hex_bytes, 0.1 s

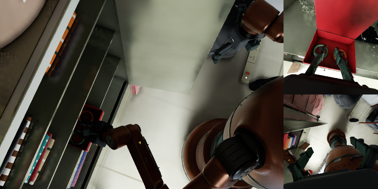R 317 1061 439, 0 100 0, 91 0 41, 138. L -284 1410 224, -68 69 25, 35 1 94, 34. Camera 1489, -1 97 26, 100 1 0

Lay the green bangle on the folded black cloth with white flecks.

8008008008008008000007B57F6876800800800C0E
